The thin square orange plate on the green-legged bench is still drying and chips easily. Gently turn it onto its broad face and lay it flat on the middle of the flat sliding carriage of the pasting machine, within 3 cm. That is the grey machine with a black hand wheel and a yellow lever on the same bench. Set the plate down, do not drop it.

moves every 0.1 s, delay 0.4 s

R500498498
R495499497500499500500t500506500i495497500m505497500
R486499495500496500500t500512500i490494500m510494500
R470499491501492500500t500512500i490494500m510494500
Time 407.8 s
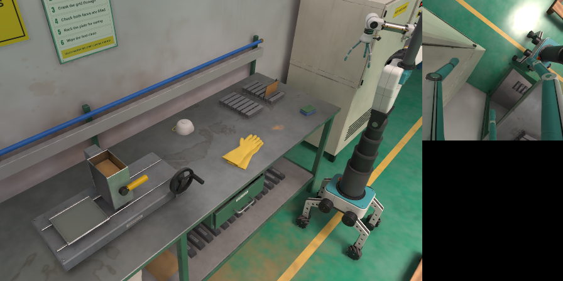C539 R767761807500600500436500423175t500404700i583548700m417548700e845698759

R453499487501487500500t500511500i491495500m509495500
R437499483502483500500t500511500i490495500m510495500
R426499481502480500500t500511500i490495500m509495500
R420499480502479500500t500511500i491495500m509495500
R418499479502478500500t500511500i491494500m509494500
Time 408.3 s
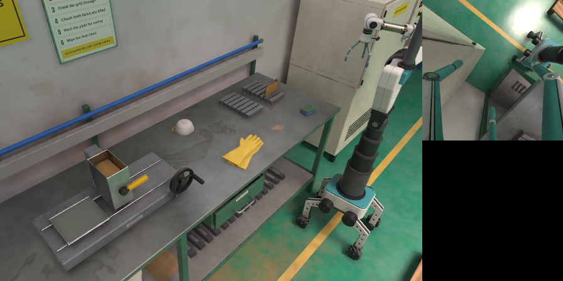C539 R764761806500600500438500421157t500415700i574542700m427542700e843699761

R417499478502478500500t500511500i491494500m509494500
R417499477502477501500t500511500i490494500m510494500e427523532
R417499477502477501500t500511500i490495500m510495500
R417500478502477501500t500511500i490495500m510495500e424510522
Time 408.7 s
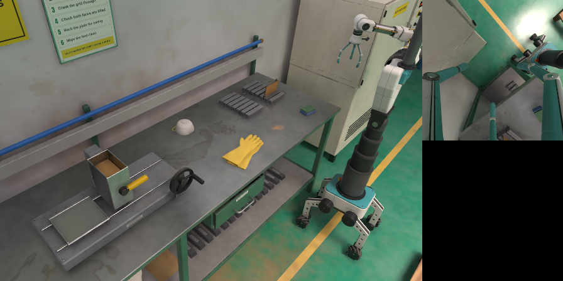C539 R746761802500600502452501412133t500428700i563537700m437537700e829706773

R417500478502478501500t500512500i490494500m510494500e426503517
R417501478502478500500t500512500i490494500m510494500e427493513
R418501478502477500500t500512500i490494500m510494500e427492508
R418502478502477501500t500505500i496497500m505498500e429486504
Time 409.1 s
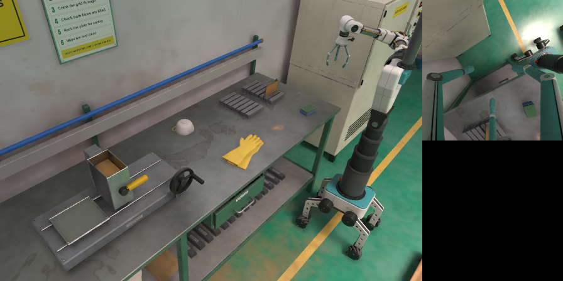C539 R718761795499600503477503403101t500444700i550529700m450529700e806714784

R418503478502477501500t500504500i495497500m505497500e428489499
R418504478502477501500t500504499i496498499m504498499e427493494
R418505478503478501500t500511497i487493497m512492497e426498489
R418506478503478501500t500502500i497498500m503498500e426501484
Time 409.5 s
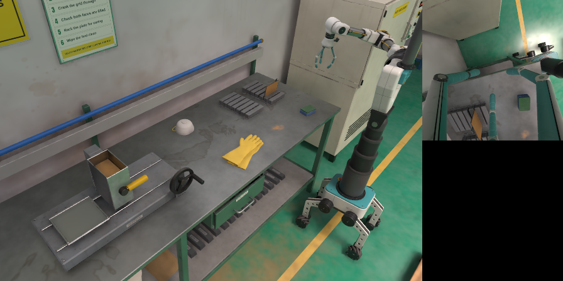C539 R692762788499600505501505400071t500460700i537521700m463521700e781714788

R418508478503478501500t500496501i502501501m498501501e429500480
R418509478502477501500
R419511479502477501500
R419513479502477501500
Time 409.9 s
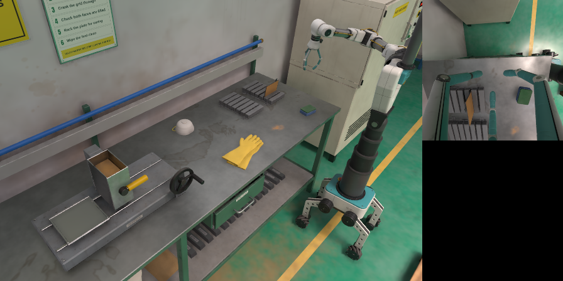C539 R666764782498600505525506403055t500467699i530517699m470517699e757711787

R423516480502478502500
R428519481503479502500
R441519484502483502500
R456516488502487501500
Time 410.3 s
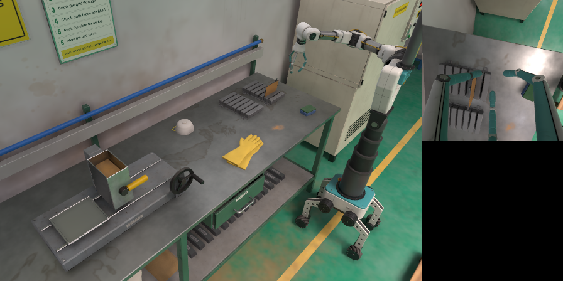C539 R641767776496600506548507412060t500464699i531518700m469518700e734711779

R472511492502492501500
hold
R495502497501498501500
R499500498
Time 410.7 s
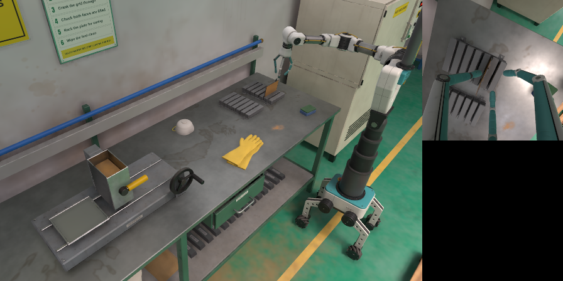C539 R620771771494600507564509424060t500464699i531518700m468518700e714712767

hold
hold
hold
hold
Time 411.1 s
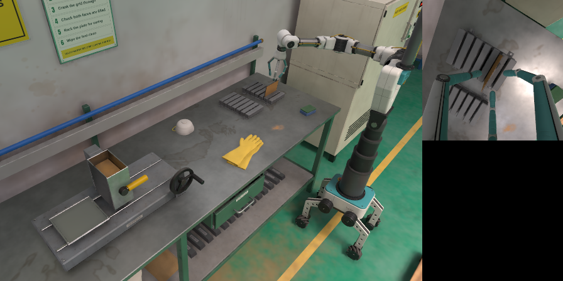C539 R611775768493599508571510430060t500464699i531518700m468518700e708712761

hold
R501498497
R501498496
hold
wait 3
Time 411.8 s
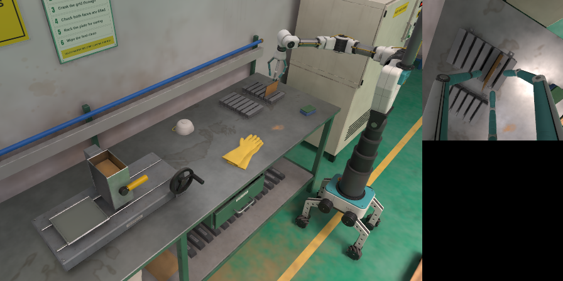C539 R611775768493599507571510431060t500464699i531518700m468518700e708712762

R499504498t500505500i496498500m504498500
R498510497
R497518496t500505500i496498500m504498500
R497525496500501501500t500505500i496497500m505497500
R497528497t500505500i496497500
R497529498t500505500i496497500m505497500e498513496
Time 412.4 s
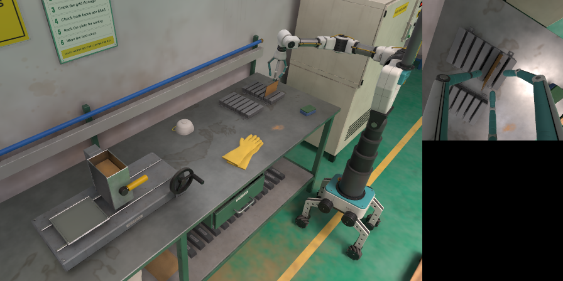C539 R611775768493599507571510431060t500464699i531518700m469518700e708712762

R498526499t500505500i495498500m504497500
R498519499500500500500t500505500i495498500m504497500
R500512499t500505500i495498500m505498500
Rt500505500i496497500m505498500
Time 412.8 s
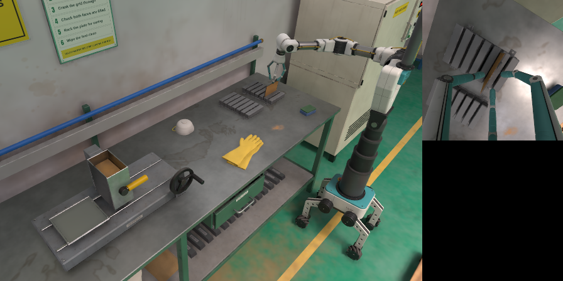C539 R610782767492599507571511430044t500472700i525514700m475514700e708716761

Rt500505500i496497500m505498500
Rt500505500i496497500m504497500
Rt500505500i496498500m504497500
Rt500505500i496498500m504497500
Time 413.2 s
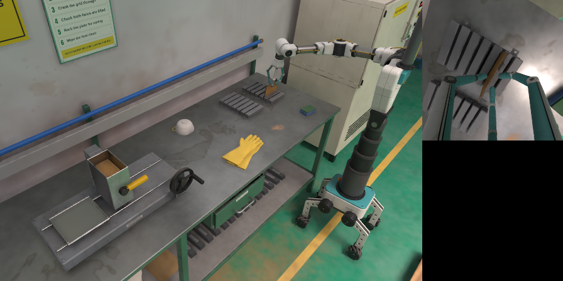C539 R609789767492599507571510430031t500479699i519511700m480511700e707719760

Rt500505500i496498500m504498500
Rt500505500i496498500m504498500
Rt500505500i496498500m504498500
Rt500499500i496498500m504497500
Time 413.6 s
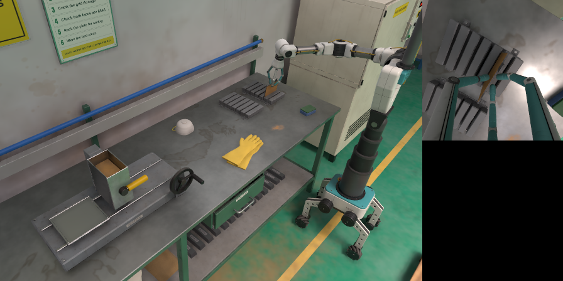C539 R609790767492599507571510430019t500485699i514508699m486508700e707719760

Ri496497500m505497500
Ri500499500m505497500
Rt500501500i499499500m502499500
Rt500509497i490494496m509494495
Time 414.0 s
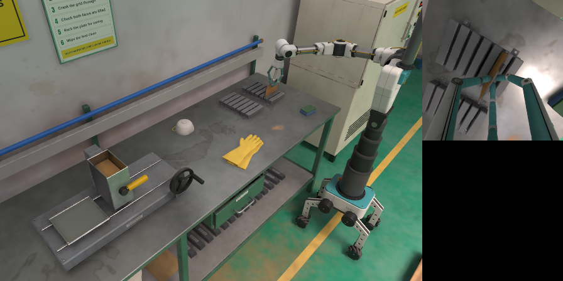C539 R609790767492599507571510430008t500491700i510506700m491506700e707719760

Rt500517494i480489491m518489490
Rt500522491i475485487m524485487
R500497498t500520491i476486487m523486487
R500492498t500520492m524485487
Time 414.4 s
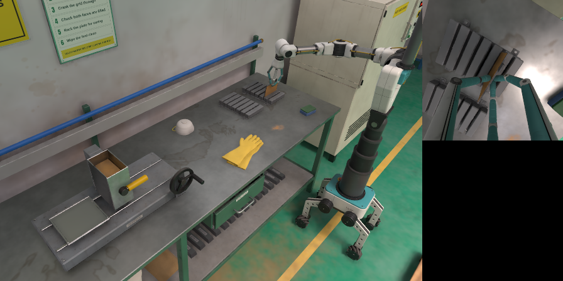C539 R609790767492599507571510430004t500489700i507504700m495504700e707719760

R500485498
R500476498
R501469498
R500460496502500502500
R499452492504500504500
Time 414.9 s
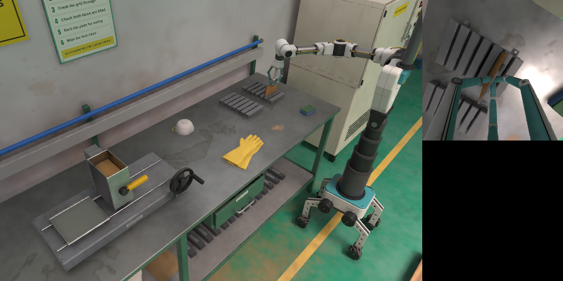C539 R609790767492599507571510430000t500492698i504503699m497503699e707719760

R495444482507499507500
R493440472510499510500e505474507
R489439463512498513500
R486440456514498515500
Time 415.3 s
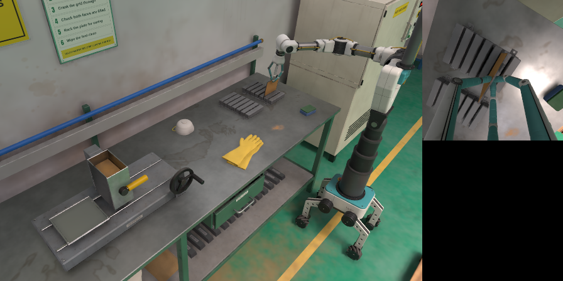C539 R609782767492599507571511430000t500492698i504503699m497503699e707716760

R485444452515498516500
R483446449516498517500
R482448446516498517500
R482449445517498518500
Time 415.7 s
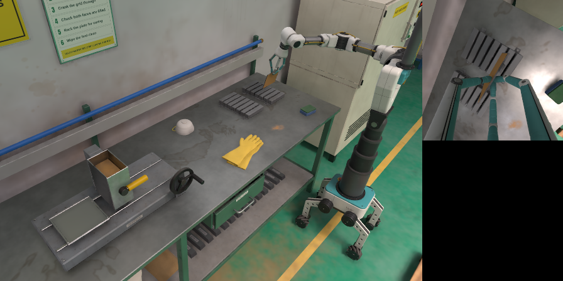C539 R606763760481596518569526433000t500492698i504503699m497503699e709708763

R481451444517498518500
R481452445516498517500i476485487
R481452445515498517500
R481453446515498516500
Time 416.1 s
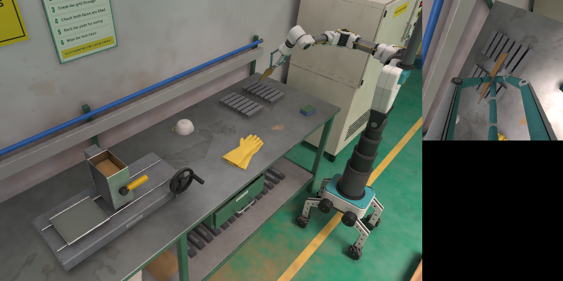C539 R599746746464587533564549441000t500492698i504503699m497504699e708702761

R482456450513498514500
R484460456511499512500
R488468466508499509500
R492476476506500506500
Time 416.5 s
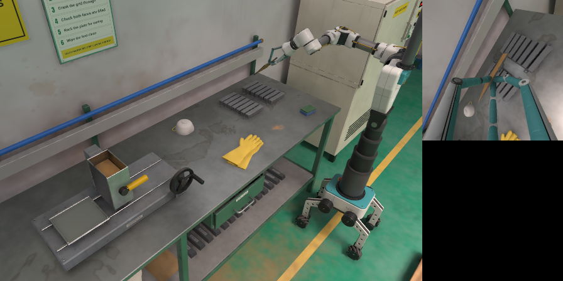C539 R592730730448573545554569452000t500492698i504504699m497504699e702696754

R496485486504500504500
hold
hold
R500498497
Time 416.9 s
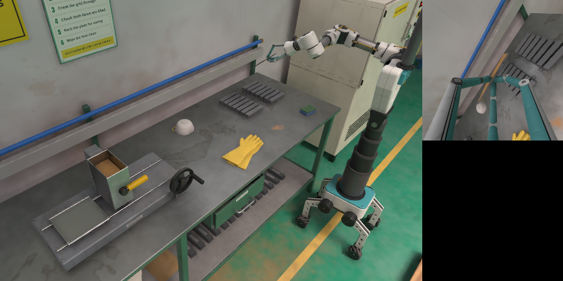C539 R587718718439560552546580461000t500492699i504504699m497504699e696690744

hold
hold
hold
B500502500
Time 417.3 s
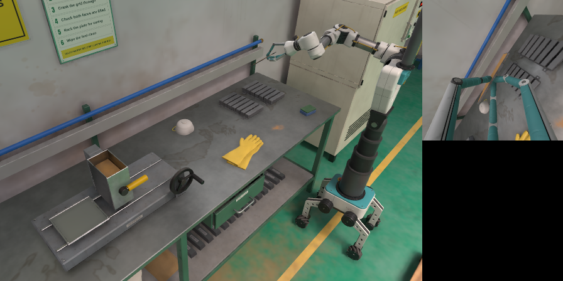C539 R586716716438557553544582463000t500492699i504504699m497504699e694689742

B500505500
B500509500
B500513499
B499517499
B499521499
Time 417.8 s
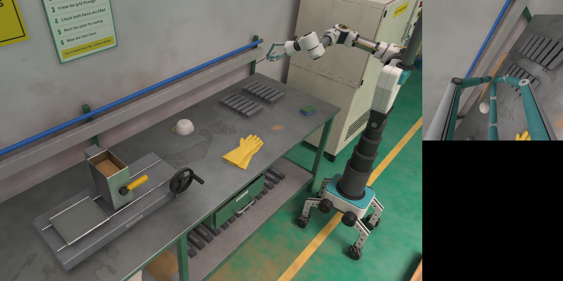C539 R586715716438557553544582463000t500492699i504504699m497504699e694689741

B499524499
B499528499
B499531499
B499535499
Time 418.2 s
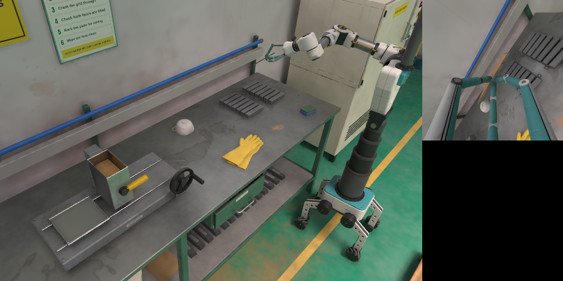C539 R583716712438557553544582462000t500492699i504504699m497504699e691689737

B499538499
B499542499
B499545499
B498548499
